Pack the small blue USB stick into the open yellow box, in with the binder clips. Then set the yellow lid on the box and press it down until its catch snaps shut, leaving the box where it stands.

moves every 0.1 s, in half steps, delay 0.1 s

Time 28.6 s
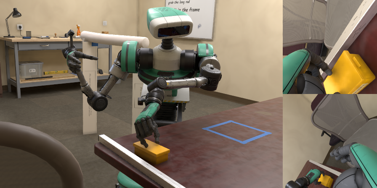C514 R442544579587512452451511414096t515488623i521606624m504606625r487607622l472604602e442610655 L512605497535586462576498565023t515480624i515427625m507456575r490460566l478461560e579561585

L500516500
L500520500i500499501
L502524500i501498501
L502528498
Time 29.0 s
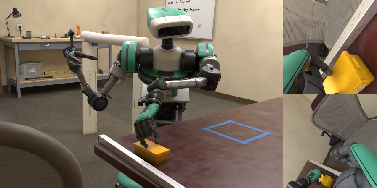C514 R442544580587512452451510414096t515488623i521606624m504606625r487607622l472604602e442610655 L512606498535586462575499566023t514480624i514428625m507456575r490460566l478461560e578561585

L500502498502500500500t502499501
Li501497501
Li502497501
R500498500 Lt502499500
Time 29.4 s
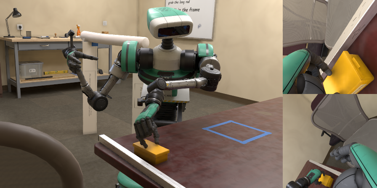C514 R442544579587512452450511414096t515488623i521606624m504606625r487607622l472604602e442610655 L511605497534586462575499566023t514480625i515428625m507456574r490460566l478461560e578562585

hold
hold
L502484500502500498500t501502500i500495500
L504460502t501508500i500488500
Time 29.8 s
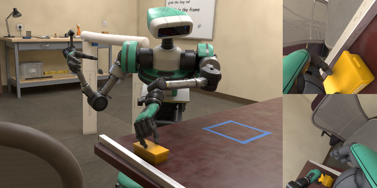C514 R442544580587512452451511414096t515488623i521606624m504606625r487607622l472604602e442610655 L512605497534586462575499566023t515479625i516427626m507456575r490460566l478461560e579561585

L509430513t500514500i500485500
L515414530t499517500i499485500
L528412553t499515500i499489500
L539420571e577472492
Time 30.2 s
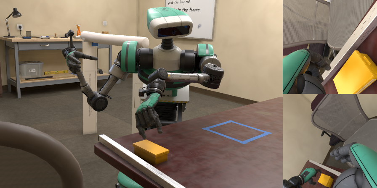C514 R442544579587512452451511414096t515488623i521606624m504606625r487607622l472604602e442610655 L513594500535586462576498565043t516492625i515411626m507456575r490460566l478461560e583557583

L544434579e579476497
L542444579e568480501
L535458566
L527468549
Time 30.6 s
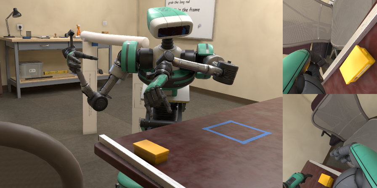C514 R442544579587512452451511414096t515488623i521606624m504606625r487607622l472604602e442610655 L520580515534586462576499565055t515501625i515405626m507456575r490460566l478461560e598553583

L515484528
hold
hold
hold
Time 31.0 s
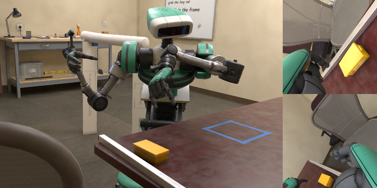C514 R442544579587512452451511414096t515488623i521606624m504606625r487607622l472604602e442610655 L524576522535586462576498565055t515501625i515405626m507456575r490460566l478461560e603552583

hold
hold
hold
hold
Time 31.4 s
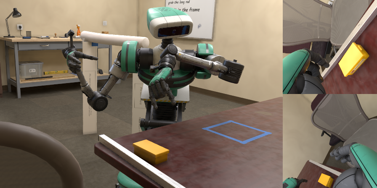C514 R442544579587512452451511414096t515488623i521606624m504606625r487607622l472604602e442610655 L524576522535586463575498566055t515501625i515405626m507456575r490460566l478461560e603552583

hold
hold
hold
hold
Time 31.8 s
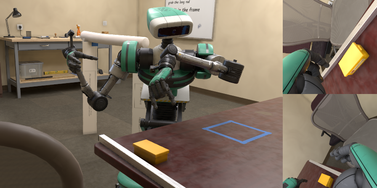C514 R442544579587512452451511414096t515488623i521606624m504606625r487607622l472604602e442610655 L524576522535586463575498566055t515501625i515405626m507456575r490460566l478461560e603552583

done
